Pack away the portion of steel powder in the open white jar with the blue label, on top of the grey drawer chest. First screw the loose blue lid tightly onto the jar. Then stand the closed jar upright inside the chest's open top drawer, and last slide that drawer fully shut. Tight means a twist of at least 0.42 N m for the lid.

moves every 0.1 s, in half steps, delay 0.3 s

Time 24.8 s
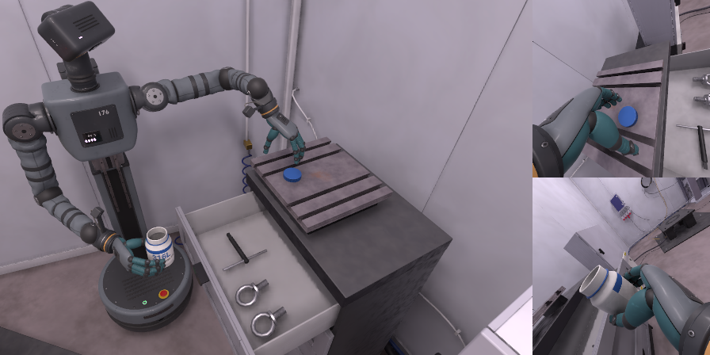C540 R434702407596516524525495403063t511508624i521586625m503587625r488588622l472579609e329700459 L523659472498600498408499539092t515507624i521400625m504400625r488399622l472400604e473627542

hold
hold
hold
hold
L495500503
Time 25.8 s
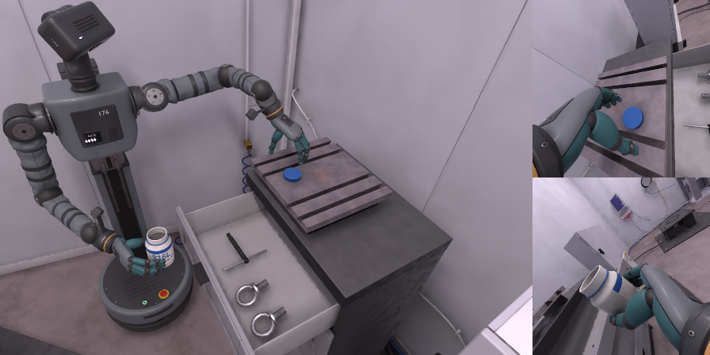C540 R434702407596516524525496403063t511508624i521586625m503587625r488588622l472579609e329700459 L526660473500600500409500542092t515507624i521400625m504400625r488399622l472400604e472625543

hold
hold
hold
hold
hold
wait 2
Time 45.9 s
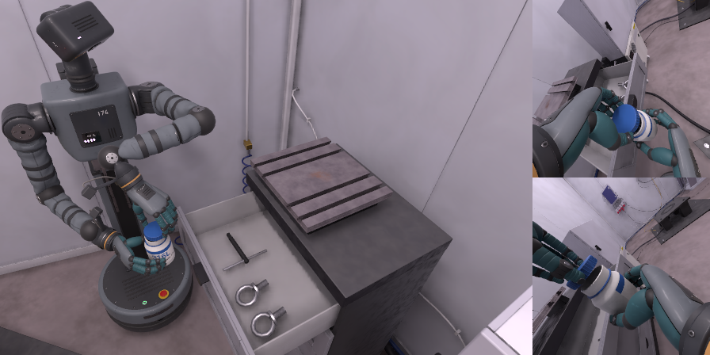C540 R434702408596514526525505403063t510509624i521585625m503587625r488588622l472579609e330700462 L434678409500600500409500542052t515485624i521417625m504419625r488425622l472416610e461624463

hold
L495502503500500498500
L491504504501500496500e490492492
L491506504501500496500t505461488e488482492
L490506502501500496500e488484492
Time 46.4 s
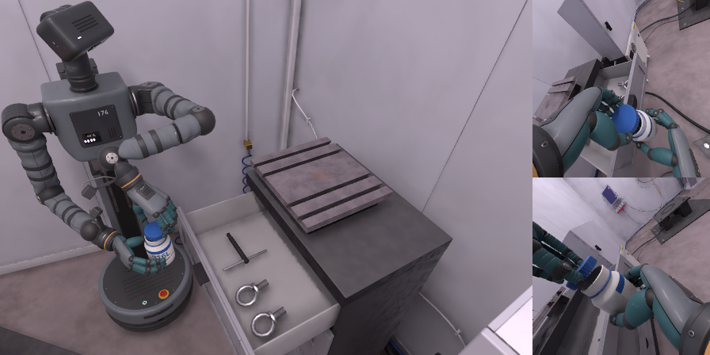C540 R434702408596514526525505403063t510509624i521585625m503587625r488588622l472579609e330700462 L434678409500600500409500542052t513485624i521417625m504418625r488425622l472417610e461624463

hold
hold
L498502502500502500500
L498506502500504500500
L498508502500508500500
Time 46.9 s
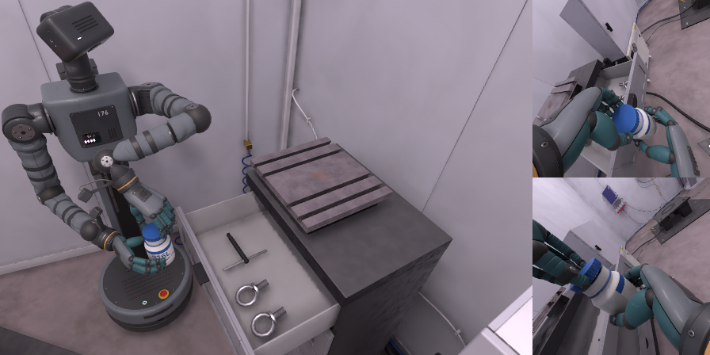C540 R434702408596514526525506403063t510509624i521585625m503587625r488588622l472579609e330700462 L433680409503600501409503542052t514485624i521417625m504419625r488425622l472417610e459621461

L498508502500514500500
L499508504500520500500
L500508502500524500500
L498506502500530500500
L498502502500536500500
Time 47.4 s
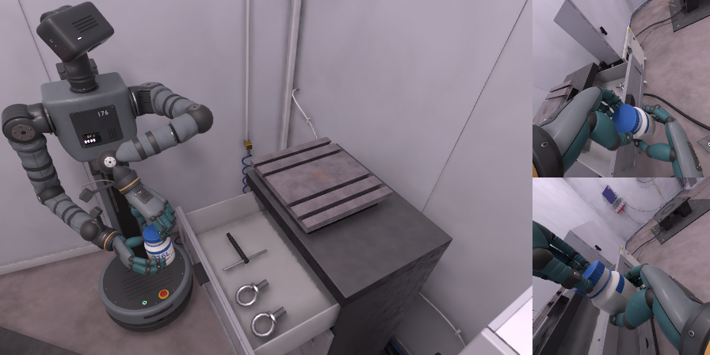C540 R434702408596514526525505403063t510509624i521585625m503587625r488588622l472579609e330700462 L433682409503600501413502549052t514485624i521417625m504419625r488425622l472417610e460622462

L498500502502540500500
L500500502502546500500
L500500502502564502500
L501500504504582501500
L501500504504590501500
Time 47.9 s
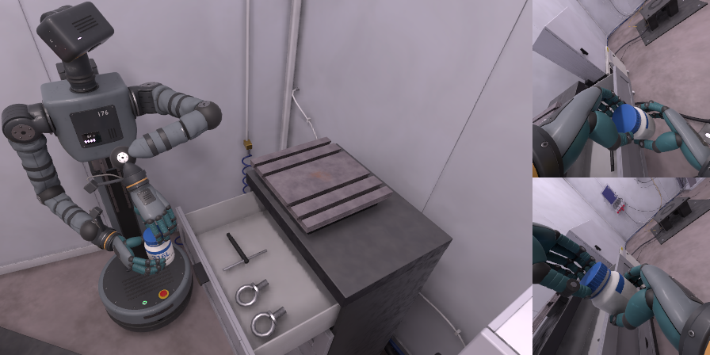C540 R434703408596514525525506403063t510509624i521585625m503587625r488588622l472579609e330700462 L433683409504600501434502575052t515485624i521417625m504419625r488425622l472417610e466622468

L500500502502588502500
L500500500502580502500
L500500500502572502500
L500500500502570502500
L498500500502568502500
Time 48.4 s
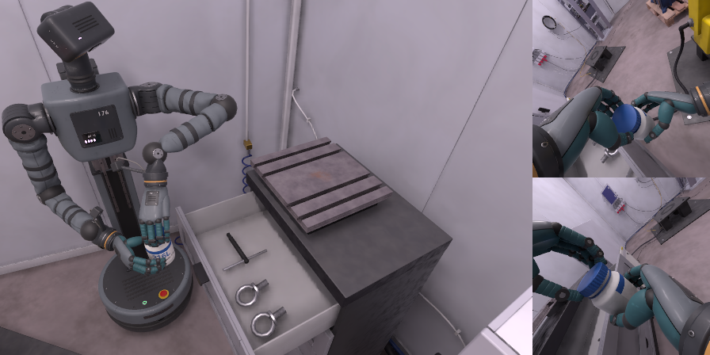C540 R434703409596514525525506403063t510509624i521585625m503587625r488588622l472579609e330700462 L434683409504600501506499600052t515485624i521417625m504419625r488425622l472417610e475624484

L498500500502568502500
R496494501500500500500 L498500498504574499500e492546469
L498500498504582499500
L496502501504588499500
L496500501502592500500
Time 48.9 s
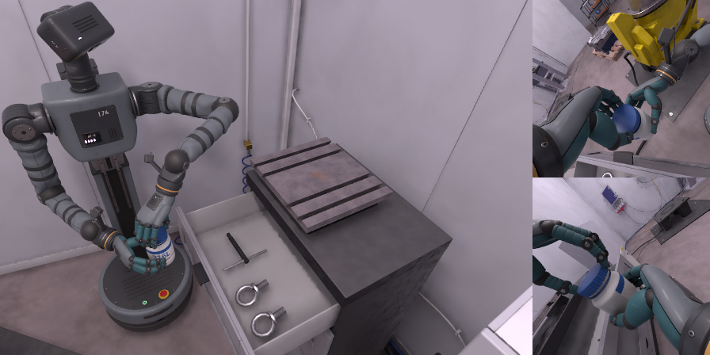C540 R434702408596514525525505403063t510509624i521585625m503587625r488588622l472579609e330700462 L434683408503600501566497575052t515485624i521417625m504419625r488425622l472417610e476628486

L496500501502584502500
L496500501502566500500
L496500501500542500500
L496498503500518500500
hold
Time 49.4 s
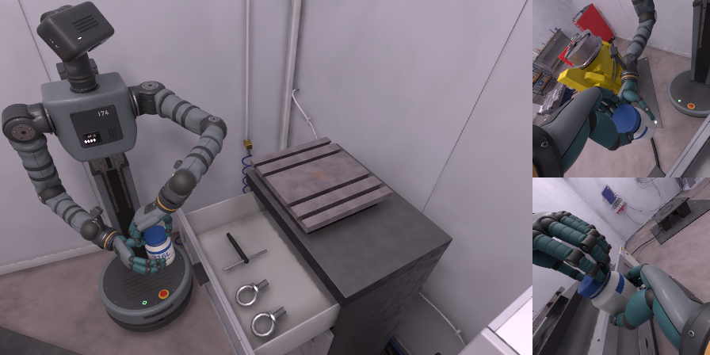C540 R434703408596515525525506403063t510509624i521585625m503587625r488588622l472579609e330700462 L434683408503600501600497505052t515485624i521417625m504419625r488425622l472417610e468636471

L498500502500502498500
L498500502
L498498502500500500500
hold
hold
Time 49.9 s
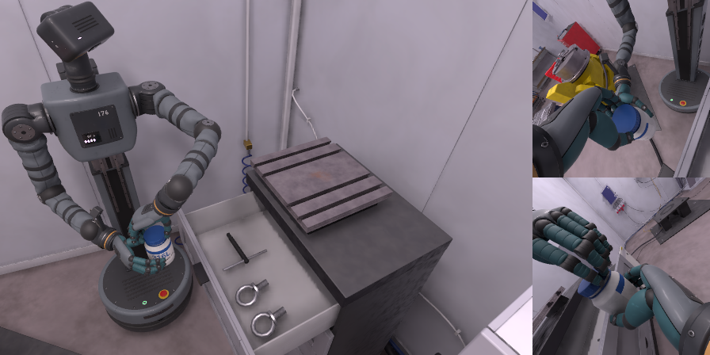C540 R434703408596515525525506403063t510509624i521585625m503587625r488588622l472579609e330700462 L433683408503600500600497491052t515485624i521417625m504419625r488425622l472417610e465636466

hold
hold
hold
hold
hold
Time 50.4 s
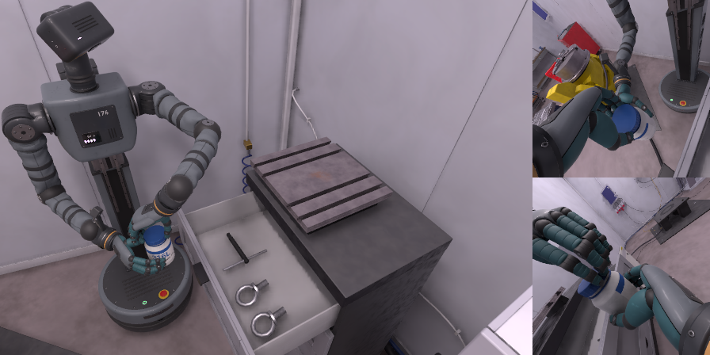C540 R434702408596515525525506403063t510509624i521585625m503587625r488588622l472579609e330700462 L434683408503600501600497492052t515485624i521417625m504419625r488425622l472417610e465636466

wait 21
Lt501461488
hold
hold
hold
hold
hold
hold
hold
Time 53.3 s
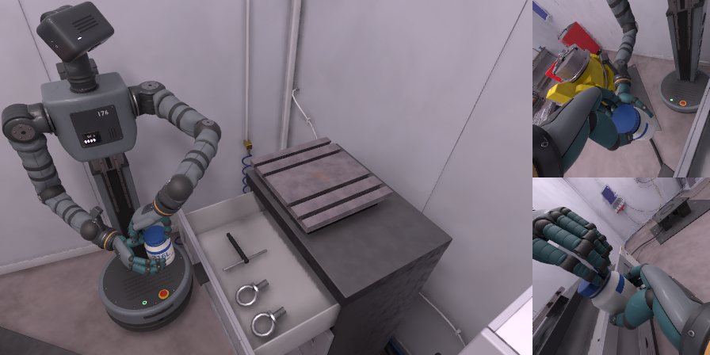C540 R434702408596515525525506403063t511509624i521585625m503587625r488588622l472579609e330700462 L434683408503600501600497492052t514485624i521417625m504419625r488425622l472417610e465636466

hold
hold
hold
hold
hold
Lt503461488
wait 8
Lt503468492i499521497m501512498
Lt501487498i500508499m500505499
Lt500501500i500499500m500499500
Li500499500m500499500r500498500l500498500
Lt500502500i500499500m500499500r500497500
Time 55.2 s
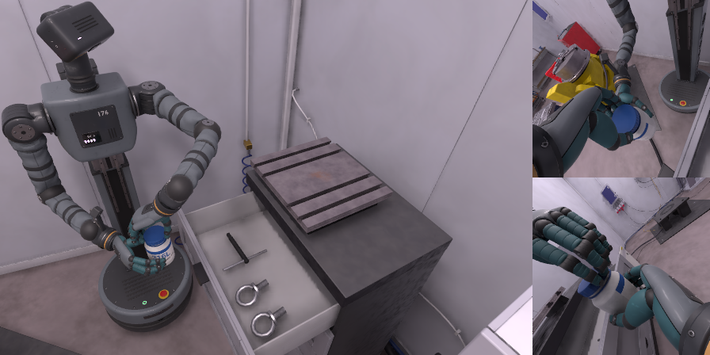C540 R434702408596515525525506403063t511509624i521585625m503587625r488588622l472579609e330700462 L434683408503600501600497492052t515485624i521417625m504418626r488425622l472417610e465636466

Lt500502500i500498500m500498500r500496500l500497500
Lt500505500i500496500m500495500r500494500l501498500
Lt500511500i500489500m500489500r500487500l501493498
L496500503t500514500i500486500m500486500r500483500l500489496
Li500490500m500491500l500491497
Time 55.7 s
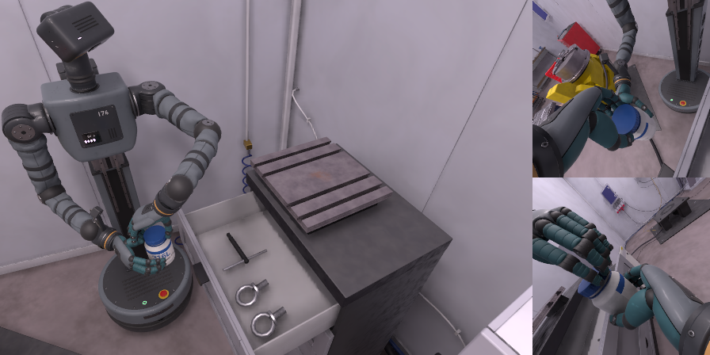C540 R434702408596514525525506403063t510509624i521585625m503587625r488588622l472579609e330700462 L434683408503600501600497492059t515488624i521413625m504415626r488421622l472414610e465636466

Li500498500m500497500l500496499
Li500503500m500502500
L496498503500498500500i500504500l500499500
L496498503500480498500e511492514
L498500502498456498500
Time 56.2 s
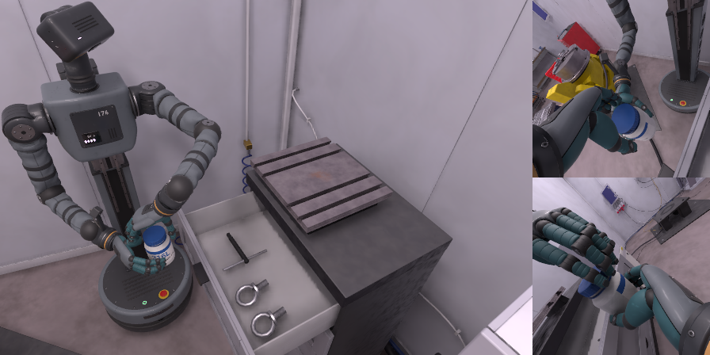C540 R434702408596514525525506403063t510509624i521585625m503587625r488588622l472579609e330700462 L434683408503600501600497492086t515503624i521401625m504403626r488404622l473404606e465636466

L498500502498430498500
L498500502496408499500
L496500503496408501500e537476562
L496498503496420501500e521448545
L496500503496426499500e510440531
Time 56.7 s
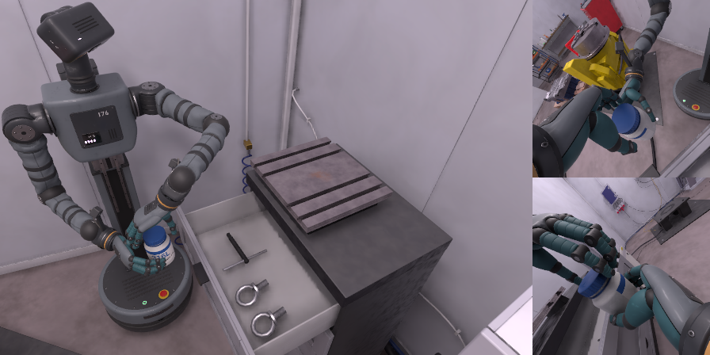C540 R434702408596514525525506403063t510509624i521585625m503587625r488588622l472579609e330700462 L434684408505600501594495533084t515503624i521404625m504404626r488404622l473404607e470635473

L496500501498428500500
L494500501498432502500
L495500503498434500500
L496500503498432498500
L496498501496430499500e487488476
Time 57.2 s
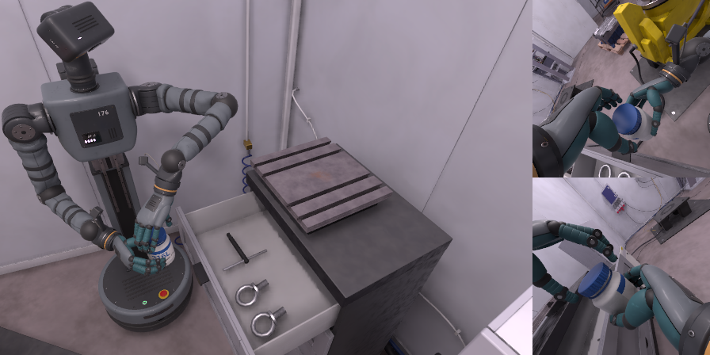C540 R434702408596514525525506403063t510509624i521585625m503587625r488588622l472579609e330700462 L434684408504600501547497588084t515503624i521404625m504404626r488404622l473404607e476624485

L496498499496424501500
L496500501496412501500
L496500501496402501500e457496429
L496500501496396499500
L496500501498398498500
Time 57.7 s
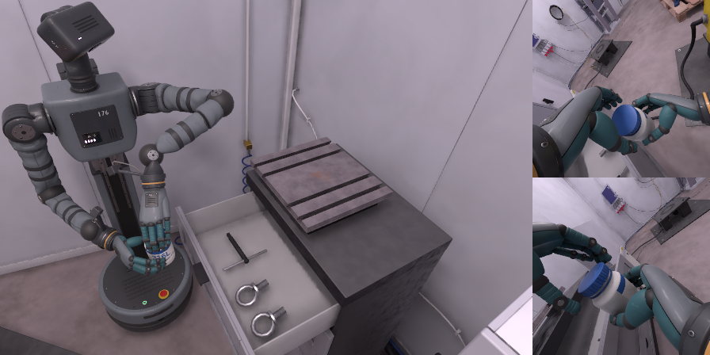C540 R434702408596514525525506403063t510509624i521585625m503587625r488588622l472579609e330700462 L433684408503600501480500598084t515503624i521404625m504404626r488404622l473404607e473619481

L495502503498418500500e447508440
L495502503500440500500
L498500502500468498500
L498500502500490500500
hold
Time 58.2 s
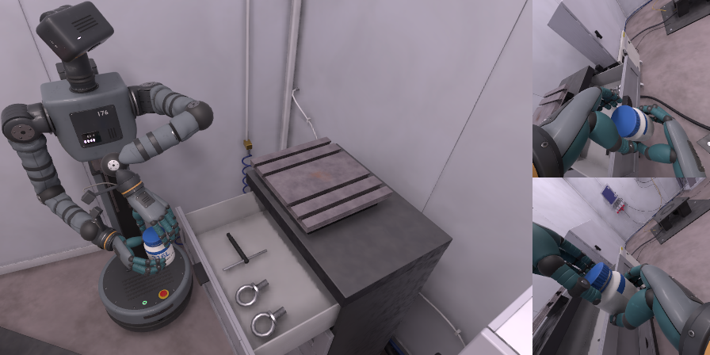C540 R434702408596514525525506403063t510509624i521585625m503587625r488588622l472579609e330700462 L433685408503600500412503548084t515503624i521404625m504404626r488404622l473404607e460620463

Lt500496500i500503500m500502499r500503500l500503501
Lt500494500i500505500m500504499r500505500l500505502
Li500505500m500505500l500505502
Lt500495500i500505500m500505500r500505500l499506501
Lt500495500i500506500m500505500r500505500
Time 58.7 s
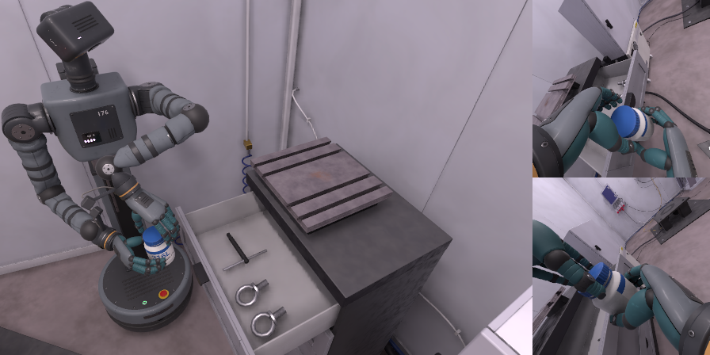C540 R434702408596514525525506403063t510509624i521585625m503587625r488588622l472579609e330700462 L433685408503600501408503540081t515501624i521405625m504406625r488405622l473407608e458620460

Lt500495500i500505500m500505500r500505500l500504500
Lt500495500i500505500m500505500r500505500l500504500
Lt500495500i500505500m500505500r500505500l500504500
Lt500495500i500505500m500505500r500505500l500504500
L498498502t500501500i500505500m500505500r500505500l500504500
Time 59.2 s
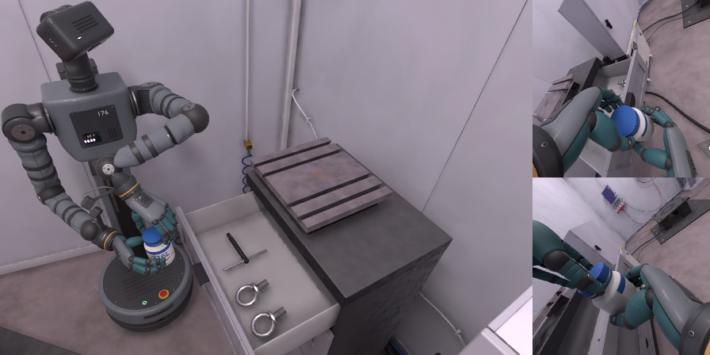C540 R434702408596514525525506403063t510509624i521585625m503587625r488588622l472579609e330700462 L433685408503600501408503540065t515493624i521414625m504413625r488413622l473415609e458620460

Li500505500m500505500r500505500l500504500
Li500499500m500505500r500505500l500504500
Li500499500m500505500r500505500l500504500
Lt501491500i500504500m500501500l500501500
L496498503500504500500t502474498i500513499m500504499
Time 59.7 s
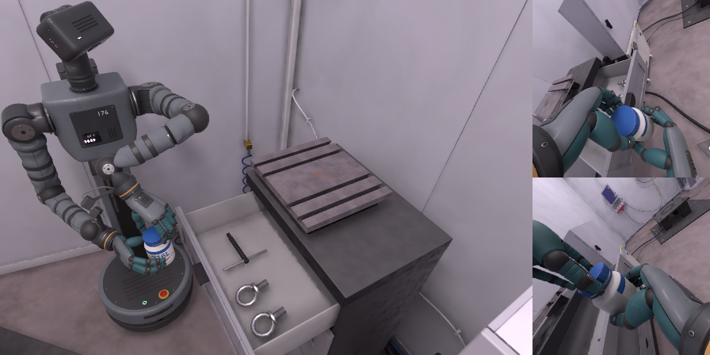C540 R434702408596514525525506403063t510509624i521585625m503587625r488588622l472579609e330700462 L433685408503600501408503540058t515493624i521420625m504421625r488421622l473422609e458620460

L496498503500522500500t503460492i500520497m500509498
L498500502502544500500t503458490i499523496m501512497
L500500502502570500500t502458488i499526494m501515496r500502500l500501500
L500500502502590502500m501516496r500503500l500502500e552494563
L500498502504598501500
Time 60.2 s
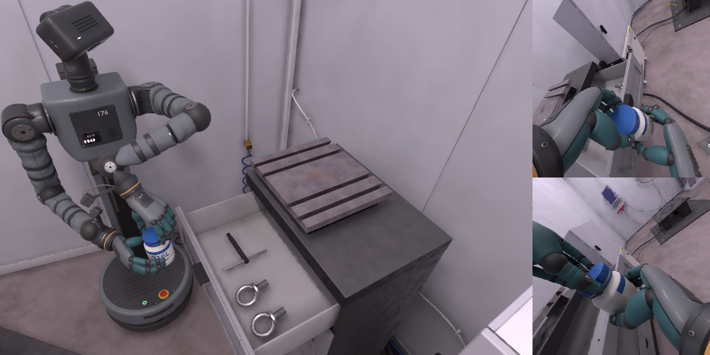C540 R434702408596514525525506403063t511509624i521585625m503587625r488588622l472579609e330700462 L433685408503600501414503551054t516488625i521420626m503420625r488425622l472424609e459620461

L498498502502598500500
L498498502500592500500e535504560
L498500502502582502500e519492541
L498500500502574502500
L498498500500568500500
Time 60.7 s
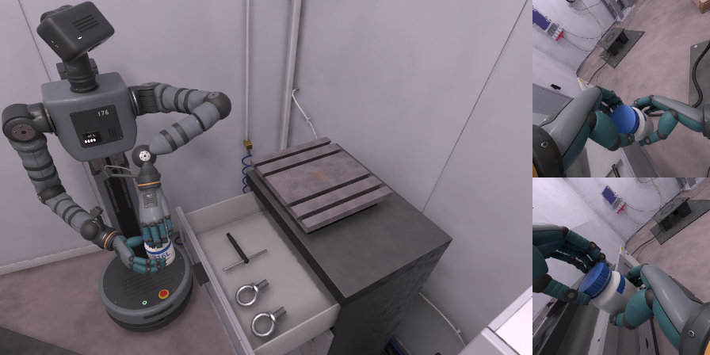C540 R434702408596514525525506403063t510509624i521585625m503587625r488588622l472579609e330700462 L433685408504600501482499598053t516488624i521420626m504420625r488428622l472426609e471620478

L498498500500564500500
L498498498500564502500
Rr500495500 L498498498500566502500e501546485
L498498500500570500500t500460488e498562478
Re498500490 L496500503500568500500e492564471
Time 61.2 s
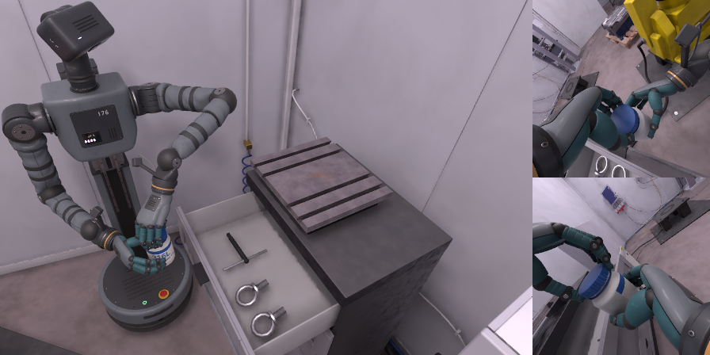C540 R434702408596515525525505403063t510509624i521585625m503587625r488588622l472579609e330700462 L433685408504600501547497588053t516488625i521420626m504420626r488428622l472426609e475620485

L495500503500562502500t494460488i500527494
L495500503500548502500
L495500505500526500500t489461489i501528494
L495498505
Rt509547487i499475496m501483498r500495500l500499500 Lt490461488
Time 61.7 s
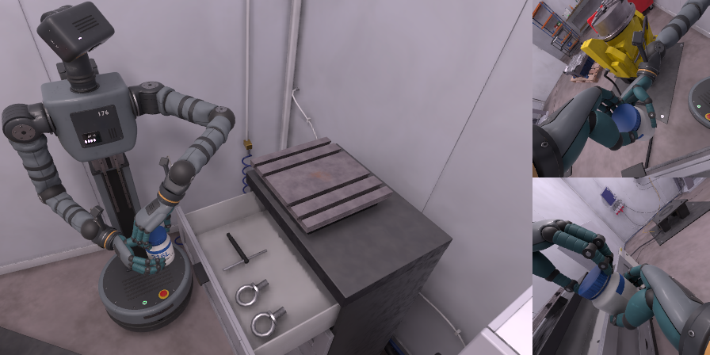C540 R434702408596515524523505403062t510508624i521584625m503587625r488588622l472579609e330700463 L433685408503600501588497548051t524487624i519419625m502422625r488428622l472426609e474632480

hold
hold
Lt490461488m503515496
hold
Lt489461488
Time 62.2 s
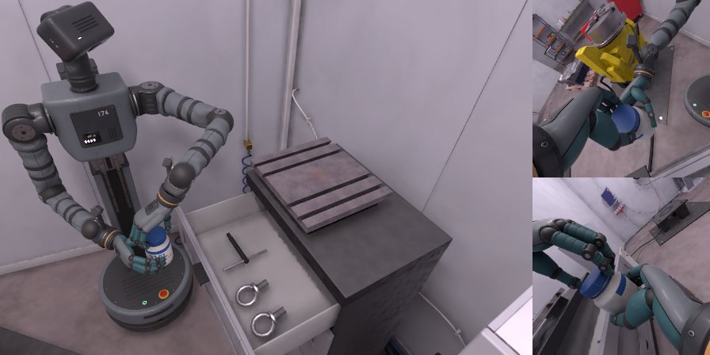C540 R434702409596514524523505403060t509510624i521583625m504586625r487589622l472578609e330700463 L433685408503600500590497543052t520487624i519419625m502421626r488428622l472426609e473634478

hold
hold
hold
L499498504502510498500t489461488i501528494
L499498504502528498500
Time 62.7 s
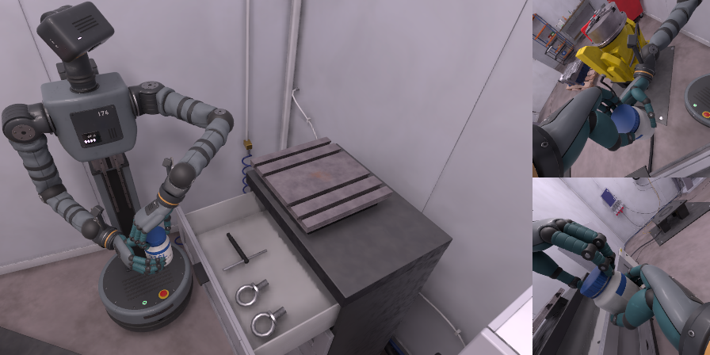C540 R434702408596514523523505403060t510510624i521584625m504585625r487589622l472578609e331700463 L433685408502600500590498543052t518487624i520419625m503421626r488428622l472426609e473634478

L499500504502546498500
L499500504502536498500
Rr500495500
hold
L500498508
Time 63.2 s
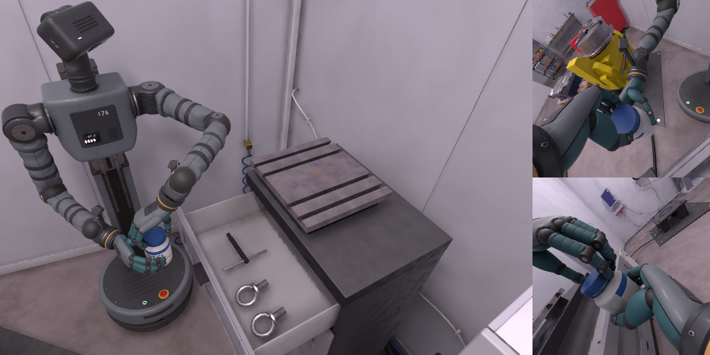C540 R435702409596514523523505403059t510511624i521584625m504585625r487588622l472578609e331700464 L433685407502600500597498525052t514486624i520418625m503421626r488428622l472426609e471635474

hold
hold
hold
hold
hold
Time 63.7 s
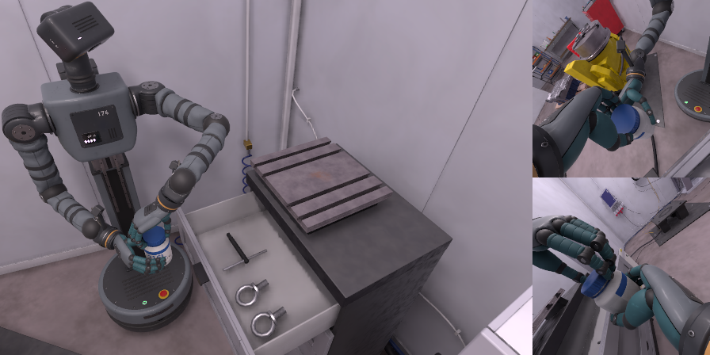C540 R435702409596514523522505403059t510511624i521583625m504585625r487588622l472578609e331700464 L433685408502600500597498524052t514486624i520418625m503421626r488428622l472426609e470635474

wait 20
Lt491462488i501528494m502516495
hold
hold
hold
hold
hold
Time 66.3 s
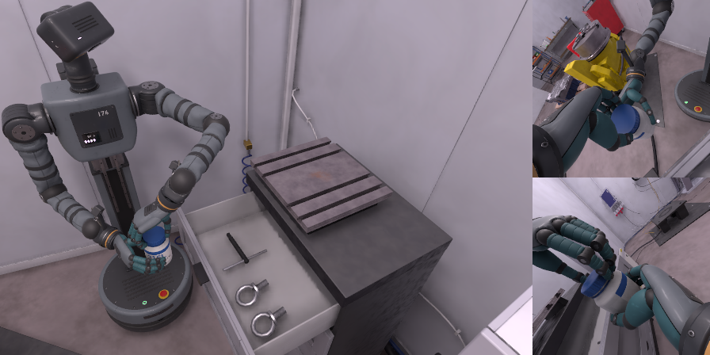C540 R435702409596514523522505403059t510511624i521583625m504585625r487588622l472578609e331700464 L433685408502600500597498524052t514486624i521419625m503421626r488428622l472426609e470635474

hold
hold
hold
hold
hold
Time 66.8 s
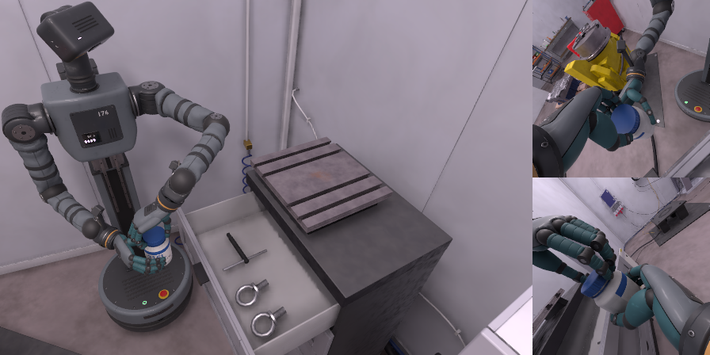C540 R435702409596514523522505403059t510511624i521583625m504585625r487588622l472578609e331700464 L433685408502600500597498524052t514486624i521419625m503421625r488428622l472426609e470635474

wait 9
Lt493462489m502517495
hold
hold
hold
hold
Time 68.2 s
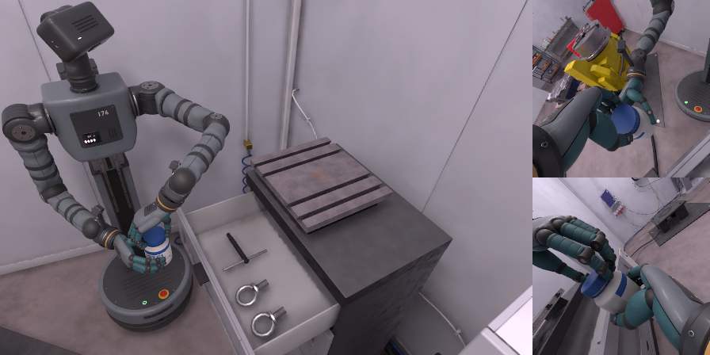C540 R435702409596514523522505403059t510511624i521583625m504585625r487588622l472578609e331700464 L433685408502600500597498524052t514486624i521419625m503421626r488428622l472426609e470635474

hold
hold
hold
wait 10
Lt494462489
hold
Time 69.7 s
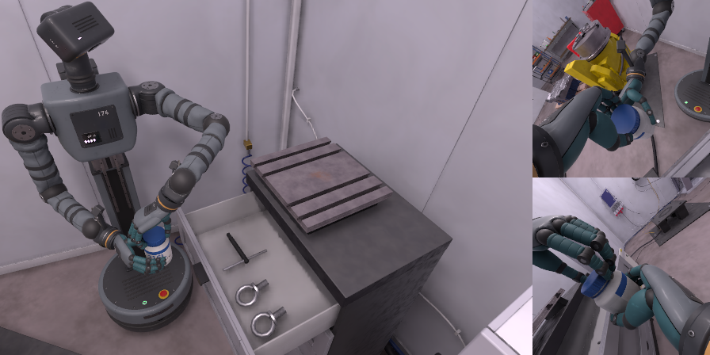C540 R435702409596514523522505403059t510511624i521583625m504585625r487588622l472578609e331700464 L433685408502600500597498524052t513487624i521419625m503421625r488428622l472426609e470635474

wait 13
Lt495462489
hold
hold
hold
hold
hold
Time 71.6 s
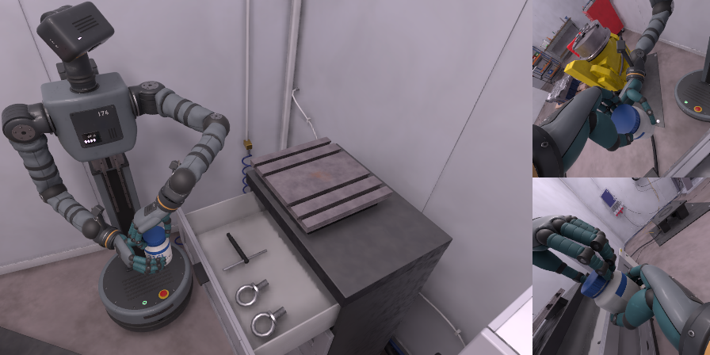C540 R435702409596514523523505403059t510511624i521583625m504585625r487588622l472578609e331700464 L433685408502600500597498523052t514487624i521419625m503421625r488428622l472426609e470635474

hold
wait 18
Lt496462489
hold
Rt508545487r500495500
Rt507537493i500481499m500489499r500498500l500504500
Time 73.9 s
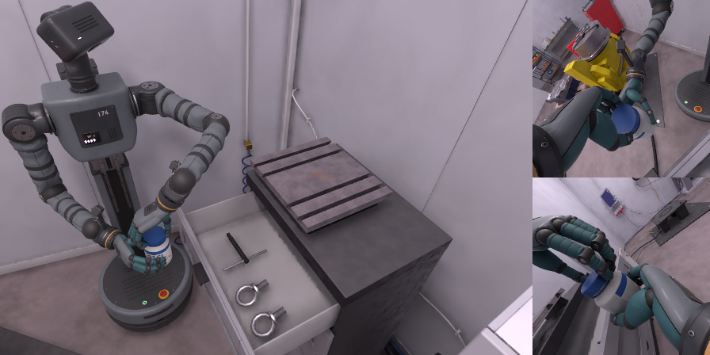C540 R435702409596514523523505403059t510511624i521583625m504585625r487588622l472578609e331700464 L433685408502600500597498523052t514487624i521419625m503421625r488428622l472426609e470635474

Rt506510503i500500503m500504501r500508501l500510499
Rt506487502i500516501m500518500r500513500l500519496
Rt506480499i500521498m500519500r500517499l500522493
Rt505475495i501519495m500518498 Lt503461490
Rt501485496i500509497m500507499 Lt511461491i497523495
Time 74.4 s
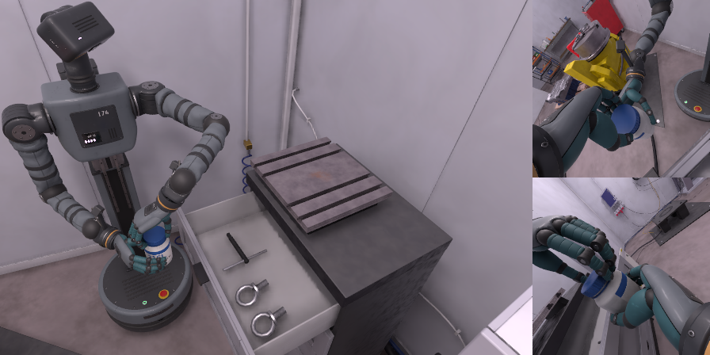C540 R435702409596514523523505403063t510509625i521587627m504588626r487592623l472585609e331700464 L433685408502600500597498523052t512487624i522419626m504421625r488428622l472426609e470635474

Rt500494498i500502499 Lt514461491
Rt499501500m500499500
Lt511460489
Rt500501501
hold
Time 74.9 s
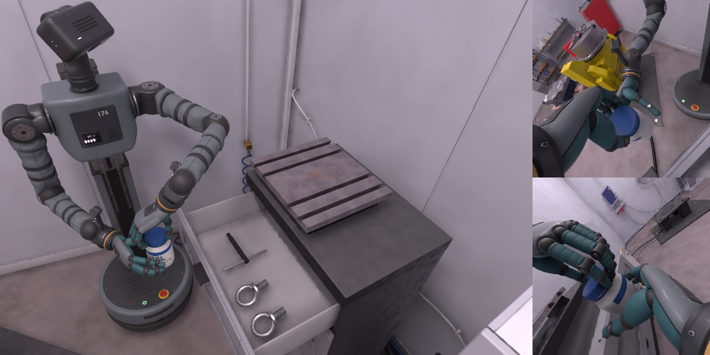C540 R434702408596514525525505403096t516486622i521604625m504607625r487607621l472604603e330700462 L433686408503600501598496521052t508488624i523421626m505421625r488428622l472426609e470635473

Lt507459489i498525494m500515495
hold
hold
hold
hold
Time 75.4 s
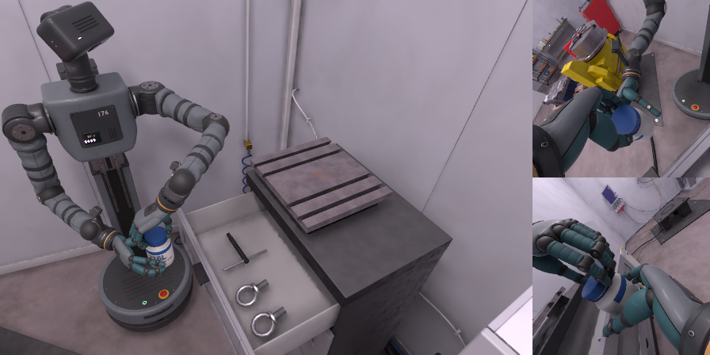C540 R434702408596514525525506403096t515488623i521602625m504607625r487607621l472604602e330700462 L433686408503600501598496521052t513488624i522420626m505422625r488428622l472426609e470635473

hold
hold
hold
Lt506459489
hold
